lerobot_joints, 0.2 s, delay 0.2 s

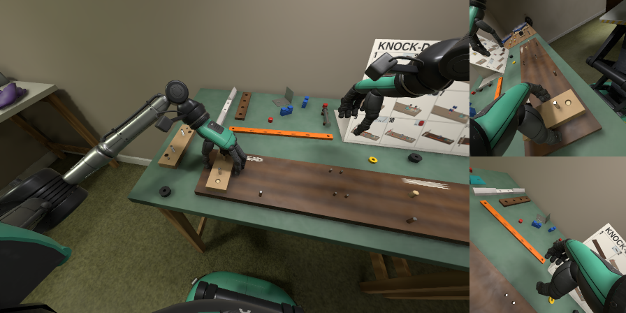R joints 99 63 -82 114 -109 68 -140, 533 -191 151, 0 0 -100, 97 25 0, 52, tips 15 13 124, 21 80 125, 4 80 125, -12 81 122, -28 83 110. L joints 46 44 -37 105 94 -90 -41, 413 121 40, -22 -3 -98, 0 100 -3, 75, tips 15 -2 124, 24 -91 125, 7 -92 125, -10 -39 63, -22 -39 57. Torso joints 230. Base. Head 12 42. Camera 142 17 426, 63 15 -76, 21 -98 -3
{"right_j1.pos": 98.8, "right_j2.pos": 62.8, "right_j3.pos": -82.4, "right_j4.pos": 114.1, "right_j5.pos": -109.4, "right_j6.pos": 68.1, "right_j7.pos": -140.2, "right_grip.pos": 54, "right_thumb_x.pos": 14.7, "right_thumb_y.pos": 13.3, "right_thumb_z.pos": 124.2, "right_index_x.pos": 21.3, "right_index_y.pos": 80.2, "right_index_z.pos": 125.1, "right_middle_x.pos": 3.8, "right_middle_y.pos": 80.4, "right_middle_z.pos": 125.5, "right_ring_x.pos": -12.5, "right_ring_y.pos": 80.7, "right_ring_z.pos": 121.7, "right_little_x.pos": -28.0, "right_little_y.pos": 83.0, "right_little_z.pos": 109.5, "left_j1.pos": 46.3, "left_j2.pos": 43.8, "left_j3.pos": -36.7, "left_j4.pos": 105.1, "left_j5.pos": 94.4, "left_j6.pos": -89.6, "left_j7.pos": -41.1, "left_grip.pos": 78, "left_thumb_x.pos": 15.0, "left_thumb_y.pos": -1.5, "left_thumb_z.pos": 124.4, "left_index_x.pos": 23.9, "left_index_y.pos": -91.1, "left_index_z.pos": 125.4, "left_middle_x.pos": 6.5, "left_middle_y.pos": -91.7, "left_middle_z.pos": 125.4, "left_ring_x.pos": -9.9, "left_ring_y.pos": -38.8, "left_ring_z.pos": 62.8, "left_little_x.pos": -21.9, "left_little_y.pos": -39.3, "left_little_z.pos": 57.3, "t1.pos": 230.0, "forward.pos": 0.0, "left.pos": 0.0, "turn_left.pos": 0.0, "pan.pos": 12.0, "tilt.pos": 42.0}

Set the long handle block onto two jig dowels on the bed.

{"right_j1.pos": 98.8, "right_j2.pos": 62.8, "right_j3.pos": -82.4, "right_j4.pos": 114.1, "right_j5.pos": -109.4, "right_j6.pos": 68.1, "right_j7.pos": -140.2, "right_grip.pos": 55, "right_thumb_x.pos": 14.8, "right_thumb_y.pos": 13.1, "right_thumb_z.pos": 124.2, "right_index_x.pos": 21.3, "right_index_y.pos": 80.4, "right_index_z.pos": 125.1, "right_middle_x.pos": 3.8, "right_middle_y.pos": 80.4, "right_middle_z.pos": 125.5, "right_ring_x.pos": -12.4, "right_ring_y.pos": 80.9, "right_ring_z.pos": 121.7, "right_little_x.pos": -28.0, "right_little_y.pos": 83.2, "right_little_z.pos": 109.5, "left_j1.pos": 47.1, "left_j2.pos": 43.9, "left_j3.pos": -36.3, "left_j4.pos": 105.7, "left_j5.pos": 95.0, "left_j6.pos": -90.3, "left_j7.pos": -40.0, "left_grip.pos": 78, "left_thumb_x.pos": 15.1, "left_thumb_y.pos": -1.5, "left_thumb_z.pos": 124.4, "left_index_x.pos": 23.9, "left_index_y.pos": -91.4, "left_index_z.pos": 125.4, "left_middle_x.pos": 6.5, "left_middle_y.pos": -91.9, "left_middle_z.pos": 125.4, "left_ring_x.pos": -10.0, "left_ring_y.pos": -39.9, "left_ring_z.pos": 65.3, "left_little_x.pos": -21.6, "left_little_y.pos": -38.7, "left_little_z.pos": 58.7, "t1.pos": 230.0, "forward.pos": 0.0, "left.pos": 0.0, "turn_left.pos": 0.0, "pan.pos": 12.0, "tilt.pos": 41.8}
